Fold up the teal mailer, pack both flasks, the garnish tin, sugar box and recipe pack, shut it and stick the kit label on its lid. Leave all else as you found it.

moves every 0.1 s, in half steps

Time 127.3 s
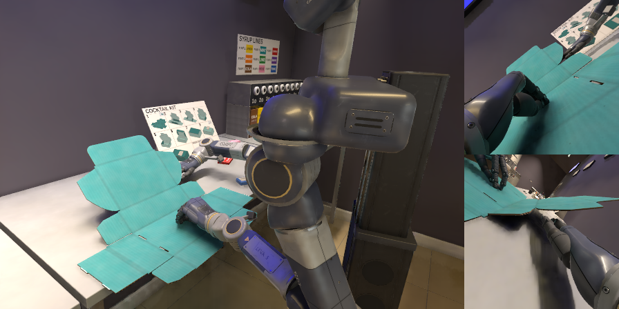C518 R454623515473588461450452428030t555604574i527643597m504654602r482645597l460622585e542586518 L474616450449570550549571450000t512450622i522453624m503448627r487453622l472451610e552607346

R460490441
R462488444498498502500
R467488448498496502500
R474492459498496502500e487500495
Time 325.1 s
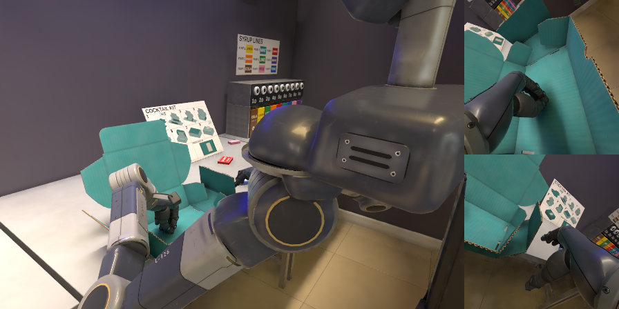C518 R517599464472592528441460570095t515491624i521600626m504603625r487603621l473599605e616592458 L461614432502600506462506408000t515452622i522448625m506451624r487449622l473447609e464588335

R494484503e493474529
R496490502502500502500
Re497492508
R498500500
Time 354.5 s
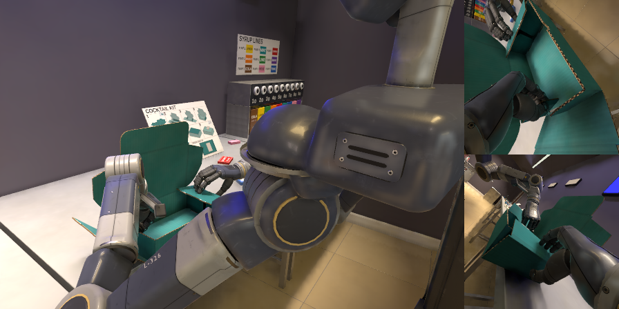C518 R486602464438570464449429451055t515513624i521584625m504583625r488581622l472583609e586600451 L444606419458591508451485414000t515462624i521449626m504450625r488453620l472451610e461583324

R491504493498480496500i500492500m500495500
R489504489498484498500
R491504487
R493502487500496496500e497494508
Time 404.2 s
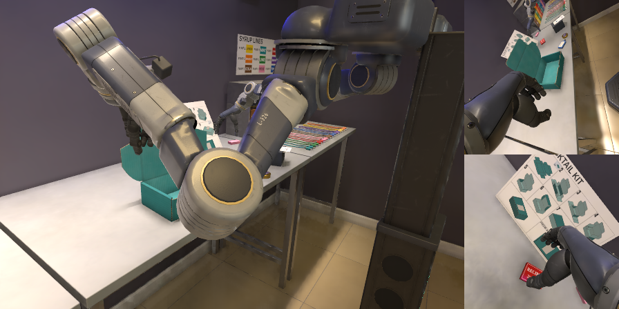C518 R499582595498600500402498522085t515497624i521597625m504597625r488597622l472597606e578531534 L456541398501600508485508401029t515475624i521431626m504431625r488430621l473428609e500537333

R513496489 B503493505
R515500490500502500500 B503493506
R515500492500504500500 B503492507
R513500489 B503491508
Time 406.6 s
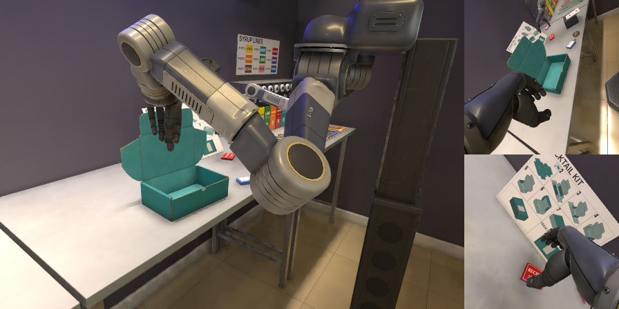C518 R499582594497600500402497522085t515497624i521597625m504597625r488597622l472597606e594555560 L470541407499600508504508400029t515475624i521431626m504431625r488430621l473428609e525537351

R526498485500506500500 B507484514
R524500482500506500500 B507484514
R524500482498506500500 B506484513
R526500483500506498500 B506484514
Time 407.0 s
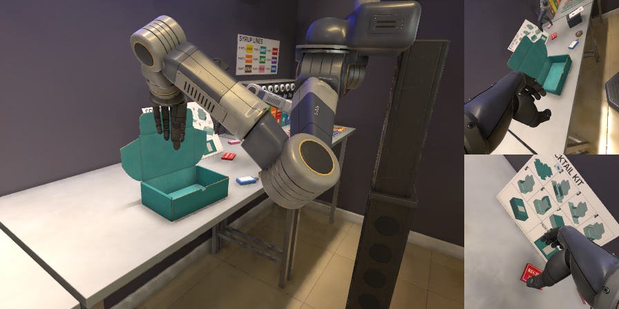C518 R499582594497600500403497522085t515497624i521597625m504597625r488597622l472597606e595558565 L473541409499600508508508401029t515475624i521431626m504431625r488430621l473428609e530537356

R526498483500506498500 B506484514
R526498483500504500500 B507484514
R524500484500504500500 B507484514
R524500484500506500500 B506484514
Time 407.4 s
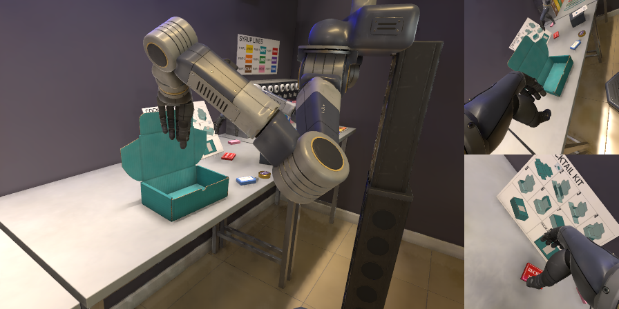C518 R499582594497600501402497522085t515497624i521597625m504597625r488597622l472597606e595562569 L476541412499600508513508401029t515475624i521431626m504431625r488430621l473428609e535537361

R524500482498506500500 B506484513
R526498483500506500500 B506484513
R524498484500506500500e515508490 B506485513
R524500484 B506485513
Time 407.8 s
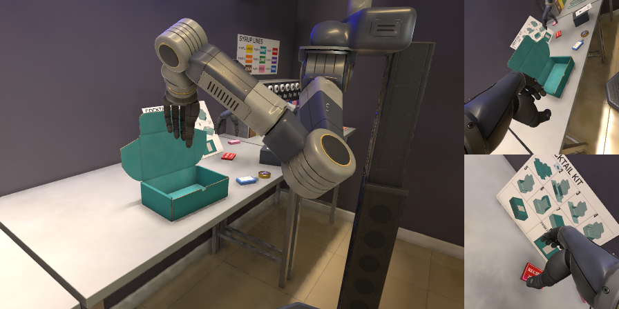C518 R499582594497600500403497523085t515497624i521597625m504597625r488597622l472597606e595565573 L478541414498600508517508402029t515475624i521431626m504431625r488430621l473428609e540537366

R524500484500504500500 B506485513
R522500484500506500500 B506485513
R522498486 B506486513
R522498486500504498500 B506486512
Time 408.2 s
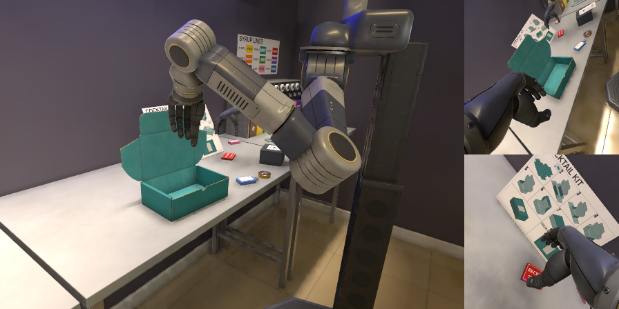C518 R499582594497600500402497522085t515497624i521597625m504597625r488597622l472597606e594567576 L481541417498600508521508402029t515475624i521431626m504431625r488430621l473428609e544537370

R522500486500506500500 B506486511
R522500486500506500500 B505487511
R520500486 B505487511
R520498486500504500500 B505487511
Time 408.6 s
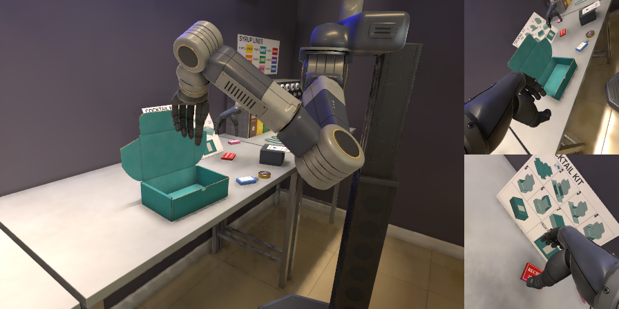C518 R499582594498600501403497522085t515497624i521597625m504597625r488597622l472597606e593570578 L483541419498600508524508403029t515475624i521431626m504431625r488430621l473428609e548537375

R519498488 B505488511
R519500490500504500500 B504489510
R517500488500504500500 B504489509
R517500488500504500500 B504489509
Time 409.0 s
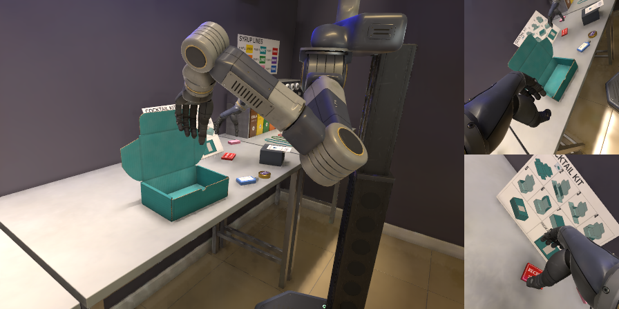C518 R499582594497600501403497522085t515497624i521597625m504597625r488597622l472597606e592572579 L484541421498600508527508404029t515475624i521431626m504431625r488430621l473428609e551537379

R517498490 B504490509
R515500492498502498500 B504491508
R513500491498504500500 B504491507
R513500491500504500500 B503492507
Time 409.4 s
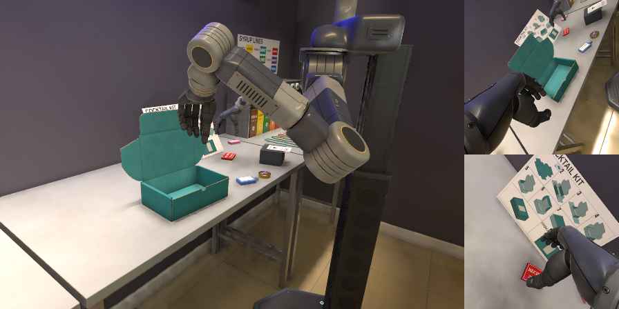C518 R499582594498600500403498522085t515497624i521597625m504597625r488597622l472597606e590574580 L486541423497600508529508405029t515475624i521431626m504431625r488430621l473428609e553537382

R513498493e507502495 B503492507
R513498493500502500500 B503493506
R513500493 B503494506
R511500495500502500500 B502494505
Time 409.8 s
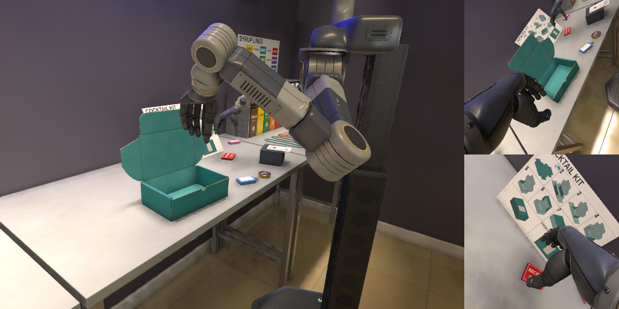C518 R499582594497600500402498522085t515497624i521597625m504597625r488597622l472597606e590575580 L487541424497600508531508405029t515475624i521431626m504431625r488430621l473428609e555537385

R509498495 B502495504
R508500497500502500500 B502496504
R508500497 B501496503
R506498497 B501496503
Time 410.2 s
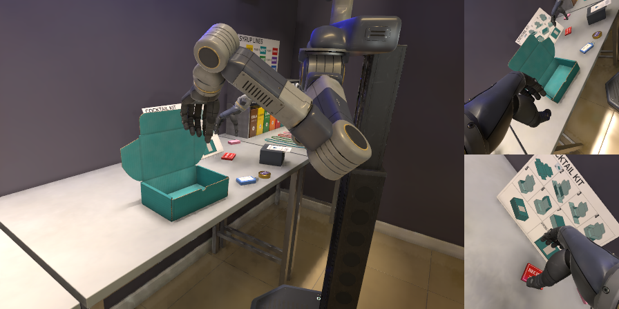C518 R499582594498600500403498522085t515497624i521597625m504597625r488597622l472597606e589576580 L487541425497600508532508406029t515475624i521431626m504431625r488430621l473428609e556537387

R506498499
B501499501
R502500498500502500500
B500499501
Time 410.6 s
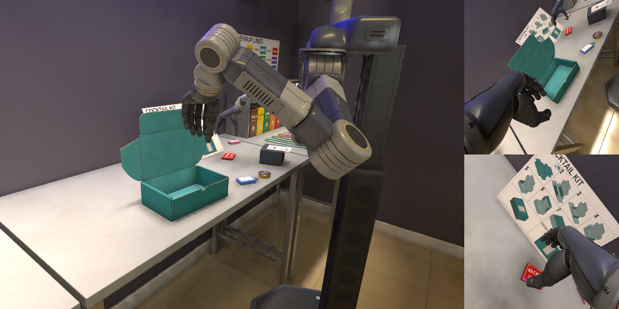C518 R499582594498600500403498522085t515497624i521597625m504597625r488597622l472597606e589576581 L487541425497600508533508406029t515475624i521431626m504431625r488430621l473428609e556537387

hold
hold
hold
hold
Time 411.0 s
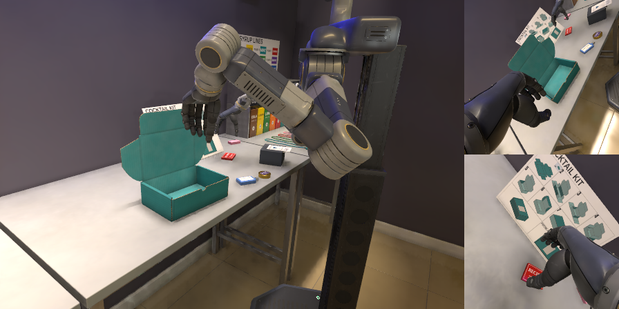C518 R499582594498600500403498522085t515497624i521597625m504597625r488597622l472597606e589576581 L488541425497600508533508406029t515475624i521431626m504431625r488430621l473428609e556537387

R502502502
R505514513
R507530525
R510550537
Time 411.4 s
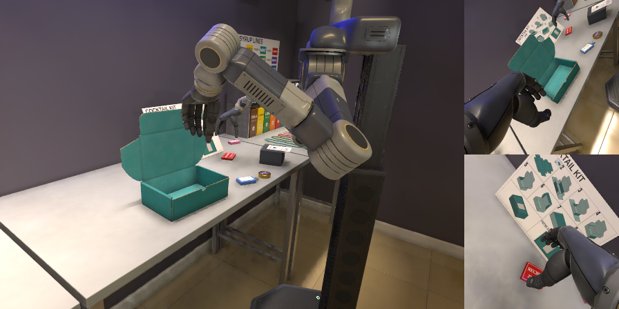C518 R499585596498600500403498522085t515497624i521597625m504597625r488597622l472597606e590577578 L487541425497600508533508406029t515475624i521431626m504431625r488430621l473428609e556537387

R513566548
R515572552502500502500
R515570552
R513556544
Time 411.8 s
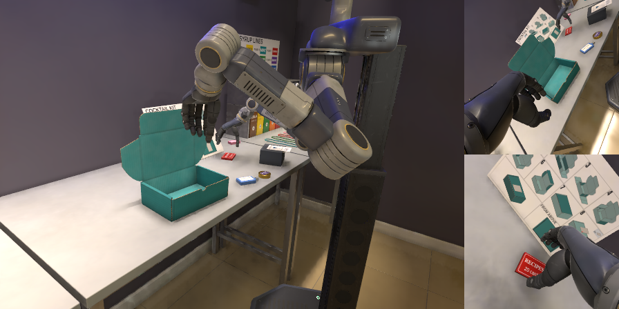C518 R502600607497600501403497522085t515497624i521597625m504597625r488597622l472597606e592579568 L488541425497600508533508406029t515475624i521431626m504431625r488430621l473428609e556537387

R511540531
R506530517
R503528506
R502526500
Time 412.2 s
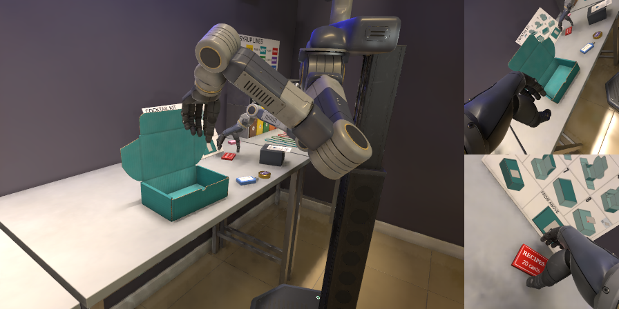C518 R503608611497600501403497522085t515497624i521597625m504597625r488597622l472597606e592579566 L488541425497600508533508406029t515475624i521431626m504431625r488430621l473428609e556537387

R502526498
R502524500
R502520502
R502518502
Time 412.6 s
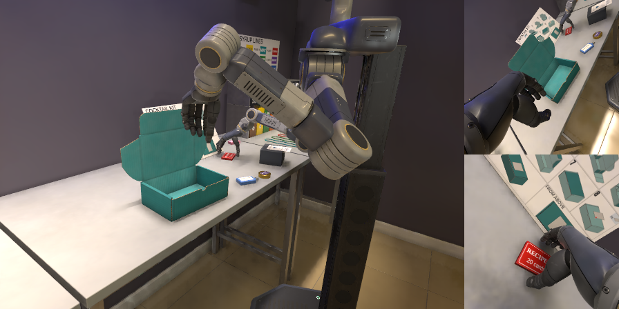C518 R503614611497600501403497522085t515497624i521597625m504597625r488597622l472597606e591579563 L488541425497600508533508406029t515475624i521431626m504431625r488430621l473428609e556537387

R502516500
R502512500
R502510500
hold
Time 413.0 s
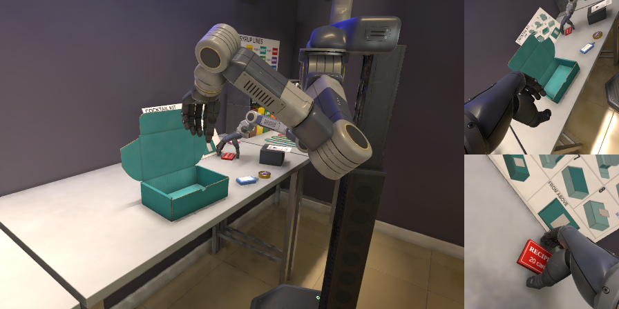C518 R503616611497600501403497522085t515497624i521597625m504597625r488597622l472597606e591579562 L488541425497600508533508406029t515475624i521431626m504431625r488430621l473428609e556537387

hold
hold
Rt500505500i500495500m500496500r500496500
R502504500498498500500t500506500m500495500
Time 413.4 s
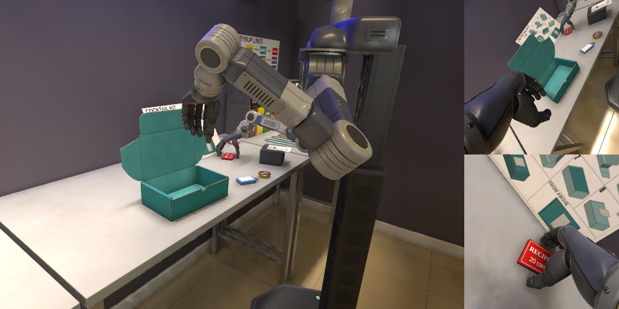C518 R503616611497600501403497523084t515497624i521595625m504596625r488596622l472597606e591579562 L488541425497600508533508406029t515475624i521431626m504431625r488430621l473428609e556537387

Rt500507500i500495500m500495500r500495500
Rt500508501i500495500m500495500r500495500
Rt500508501i500494500m500495500r500495500
Ri500494500m500495500r500495500
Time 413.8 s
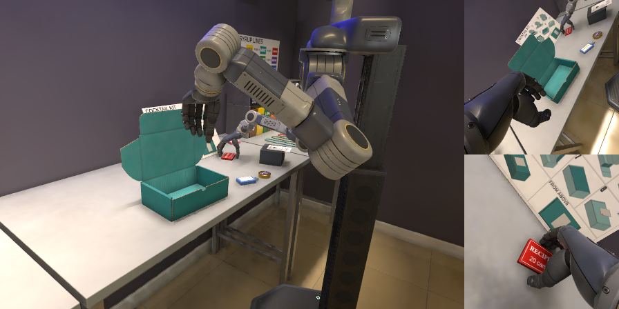C518 R503616611498600500402498522073t515500624i521588625m504589625r488589622l472597606e591579564 L488541425497600508533508406029t515475624i521431626m504431625r488430621l473428609e556537387

Ri500495500m500495500r500495500l500503499
Rt500506500i500495500m500495500r500495500
Ri500495500m500495500r500495500
Rt500506500i500495500m500495500r500495500
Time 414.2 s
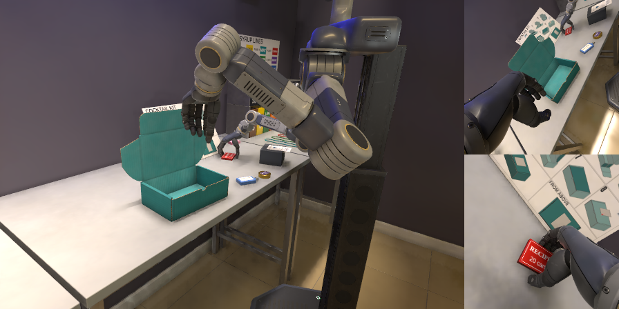C518 R503616611498600500402498522065t515502624i521581625m504583625r488583622l472599605e591579564 L488541425497600508533508406029t515475624i521431626m504431625r488430621l473428609e556537387

Rt500507500i500495500m500495500r500495500
Ri500495500m500495500r500495500
Rt500507501i500495500m500495500r500495500
Rt500508501i500495500m500495500r500495500
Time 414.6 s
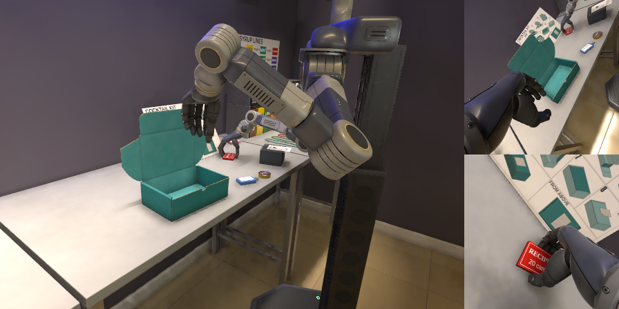C518 R503616611498600500402498522057t515504624i521576625m504576625r488576622l472599605e591579564 L488541425497600508533508406029t515475624i521431626m504431625r488430621l473428609e556537387

Rt500503501i500501500m500495500r500495500
Rt500501500i500501500m500498500r500495500
R500502500500500498500t501508500i500496499m500499499r500499500l500499500
Rt501516500i500492499m500498499r500498499
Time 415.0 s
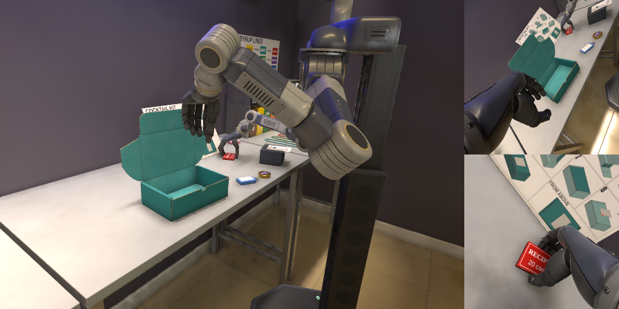C518 R502616611499600500402499522056t515504624i521575625m504574625r488573622l472598606e591579565 L487541425497600508533508406029t515475624i521431626m504431625r488430621l473428609e556537387

Rt501521499i500491499m500496499l500498501
Rt500520499l500498501
Rt500520499i499490499m500495499
Ri499490498
Rt500519499
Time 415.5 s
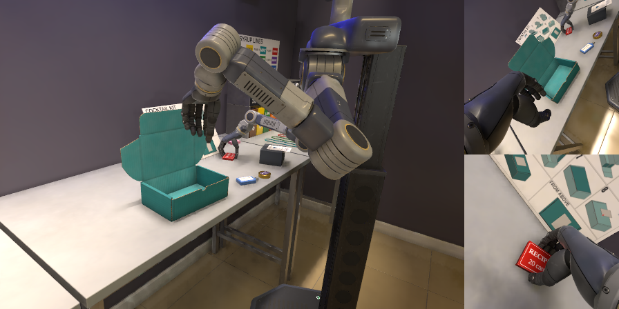C518 R502616611499600500402499522053t515506624i521574625m504574625r488574622l472594607e591579564 L488541425497600508533508406029t515475624i521431626m504431625r488430621l473428609e556537387

hold
hold
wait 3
R502494500
R502488500502500502500
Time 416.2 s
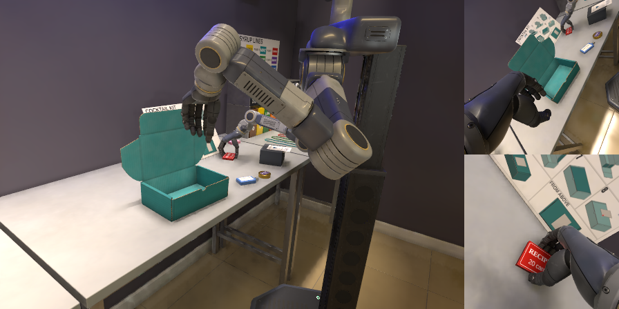C518 R502616611499600500402499522053t515506624i521574625m504574625r488574622l472594607e591579565 L488541425497600508533508406029t515475624i521431626m504431625r488430621l473428609e556537387

R502478500e505498507
R504472500
R504466502t499519499l500499500
R500466500
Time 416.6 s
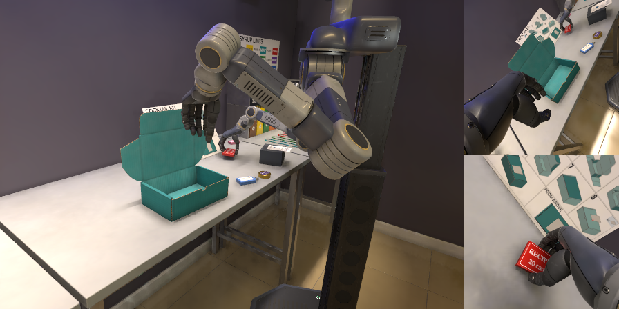C518 R503609611498600501402498522053t515506624i521574625m504574625r488574622l473593608e592579566 L488541425497600508533508406029t515475624i521431626m504431625r488430621l473428609e556537387

R502478500l500496502
Ri500491498l500494502
R502498500
hold
hold
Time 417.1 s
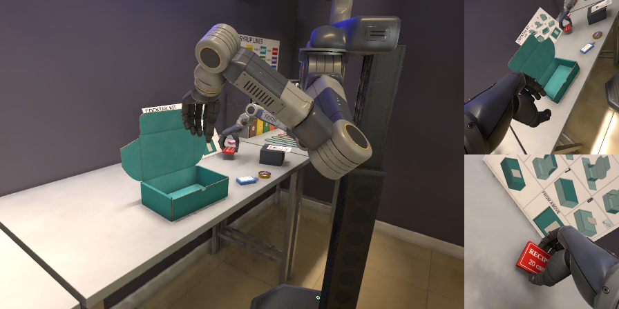C518 R502607611498600501402498522053t514506624i521574625m504574625r488574622l472587610e592578568 L488541425497600508533508406029t515475624i521431626m504431625r488430621l473428609e556537387

Re510496517
R502500502e520492534
Re526488543
Re529484549
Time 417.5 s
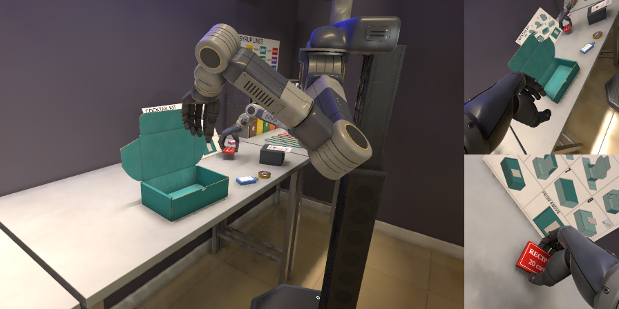C518 R502607611498600501402498522053t514506624i521574625m504574625r488574622l472587610e596577574 L488541425497600508533508406029t515475624i521431626m504431625r488430621l473428609e556537387

Re532478558
R502498500e531472564
Re531468568
Re527462569
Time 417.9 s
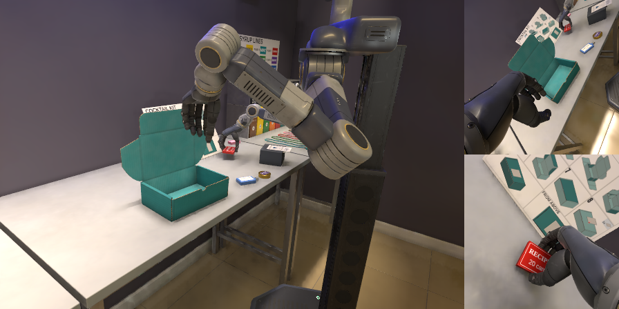C518 R502607611498600501402498522053t514506624i521574625m504574625r488574622l472587610e603571587 L488541425497600508533508406029t515475624i521431626m504431625r488430621l473428609e556537387

Re523456569
Re519450568
Re513448568
Re507462547
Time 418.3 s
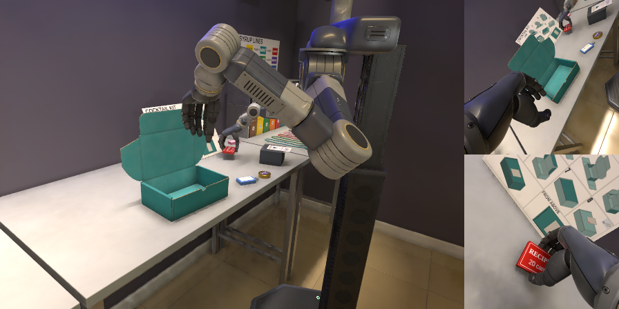C518 R502607611498600501402498522053t514506624i521574625m504574625r488574622l472587610e607561602 L488541425497600508533508406029t515475624i521431626m504431625r488430621l473428609e556537387

hold
hold
hold
hold
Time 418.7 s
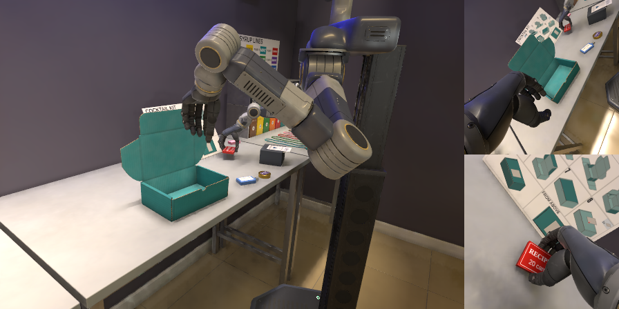C518 R502607611498600501402498522053t514506624i521574625m504574625r488574622l472587610e608559604 L488541425497600508533508406029t515475624i521431626m504431625r488430621l473428609e556537387

R504488484
R506476466
R508462449
R507456432500502500500
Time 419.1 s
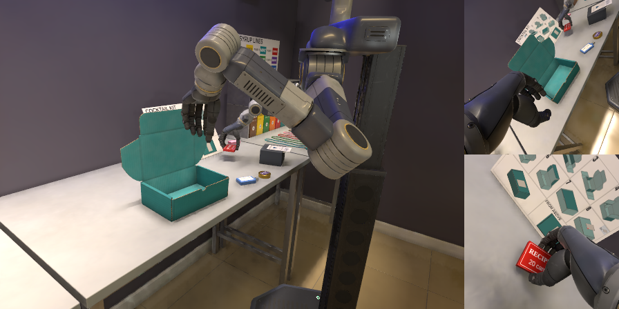C518 R503601602498600501402498522053t514506624i521574625m504574625r488574622l472587610e608560603 L488541425497600508533508406029t515475624i521431626m504431625r488430621l473428609e556537387

R506458422500506502500e490518481
R505466418502510504500
R503476416503514506500e483514488
R503482414505518509500e473502509
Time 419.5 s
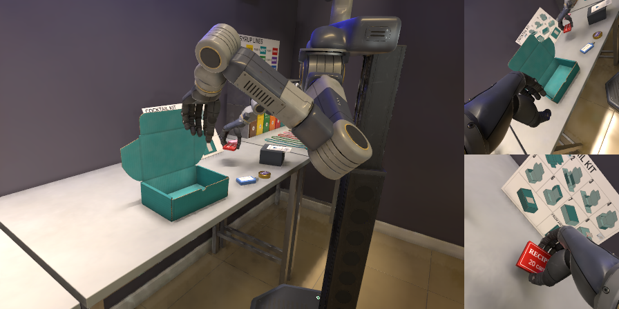C518 R504595584494600503405494531053t514506624i521574625m504574625r488574622l472587610e606564598 L488541425497600508533508406029t515475624i521431626m504431625r488430621l473428609e556537387

R503486412507520511500e461504510
R501488412505522513500e456524481
R501486412505522513500
R502486410505522513500
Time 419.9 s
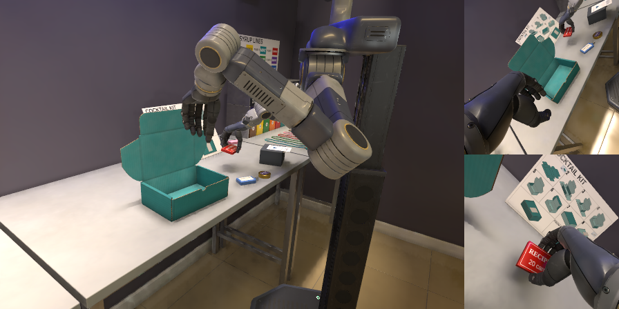C518 R503592565486599509412483545053t514506624i521574625m504574625r488574622l472587610e597569594 L487541425497600508533508406029t515475624i521431626m504431625r488430621l473428609e556537387

R502486410507522513500
R501488412507520511500
R495490413503518508500
R487494416500516504500
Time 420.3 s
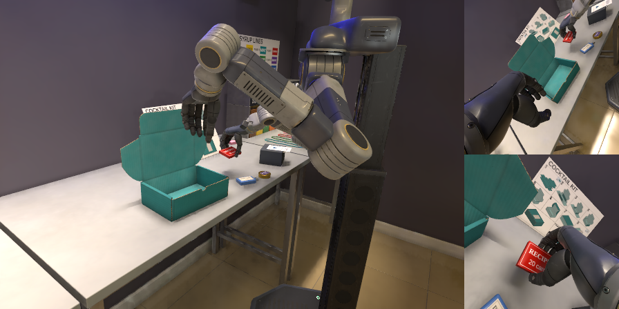C518 R502589545480597514422476557053t514506624i521574625m504574625r488574622l472587610e589578572 L487541425497600508533508406029t515475624i521431626m504431625r488430621l473428609e556537387

R474496421498510498500e506510332
R462498423495506493500
R456498425491504491500e484474349
R456498423491504491500e478460365
